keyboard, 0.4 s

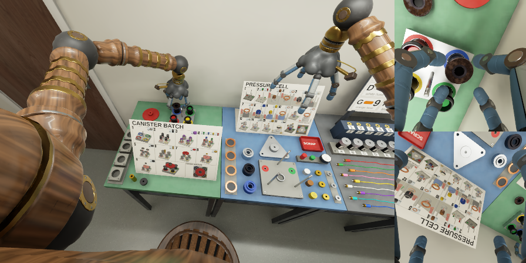R 424 484 538, 0 100 0, -95 0 31, 195, tips 0 -110 179, 109 0 179, 0 109 179, -109 0 179. L -130 762 743, -17 98 9, -85 -19 49, 63, tips 0 41 179, 44 0 180, 1 -42 179, -48 -1 180. Base. Camera 1720, 0 82 57, 100 0 0

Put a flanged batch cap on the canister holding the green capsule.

R> r1 s1 L> a25 r54 s27 k1 q7 l2 thumb 0 1 0 index -7 0 -2 ring 1 0 -1
